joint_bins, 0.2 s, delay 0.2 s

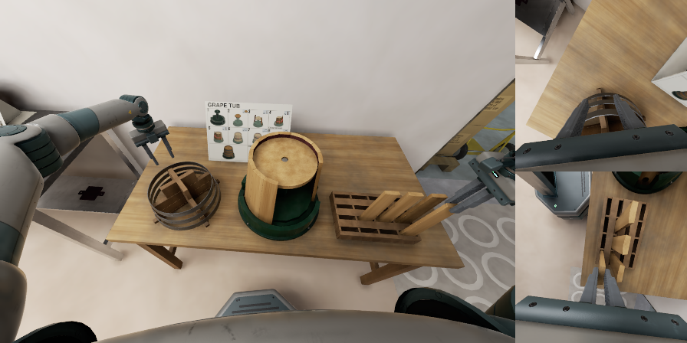R joints 68 101 -80 116 89 -77 -65, 356 -609 274, 0 0 -100, 99 -15 0, 14. L joints 78 34 -97 53 -87 75 52, 742 364 144, -4 -3 -100, 55 -84 0, 60. Torso joints 788. Base. Head -5 52. Camera 131 -8 786, 62 -5 -79, -8 -100 0

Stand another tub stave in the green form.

129 121 136 147 129 120 154 1 128 128 128 128 128 128 128 120 128 128 128 128 128 128
